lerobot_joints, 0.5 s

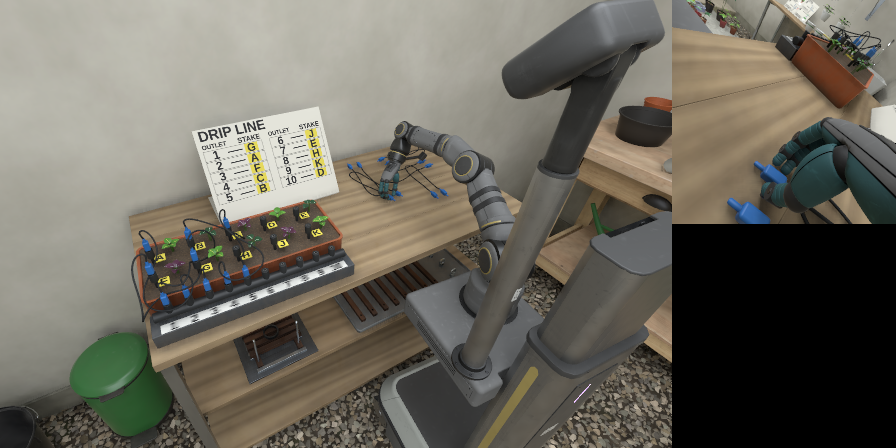R joints 19 58 34 48 5 98 -100, 526 37 846, -16 -6 -99, -31 95 -1, 20, tips 13 23 104, 18 55 105, 4 55 105. Torso joints 418. Base. Camera -337 622 1544, 71 -31 -63, -40 -92 0
{"j1.pos": 19.4, "j2.pos": 58.3, "j3.pos": 33.8, "j4.pos": 47.5, "j5.pos": 5.1, "j6.pos": 97.6, "j7.pos": -100.4, "grip.pos": 24, "thumb_x.pos": 12.6, "thumb_y.pos": 23.1, "thumb_z.pos": 104.3, "index_x.pos": 17.6, "index_y.pos": 55.3, "index_z.pos": 105.0, "middle_x.pos": 3.6, "middle_y.pos": 55.5, "middle_z.pos": 105.1, "t1.pos": 418.2, "forward.pos": 0.0, "left.pos": 0.0, "turn_left.pos": 0.0}

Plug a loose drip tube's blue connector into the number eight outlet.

{"j1.pos": 19.4, "j2.pos": 58.6, "j3.pos": 33.7, "j4.pos": 47.9, "j5.pos": 5.0, "j6.pos": 97.0, "j7.pos": -100.6, "grip.pos": 25, "thumb_x.pos": 12.7, "thumb_y.pos": 22.8, "thumb_z.pos": 104.4, "index_x.pos": 17.6, "index_y.pos": 55.4, "index_z.pos": 105.1, "middle_x.pos": 3.6, "middle_y.pos": 55.4, "middle_z.pos": 105.1, "t1.pos": 418.2, "forward.pos": 0.1, "left.pos": -0.1, "turn_left.pos": 0.0}
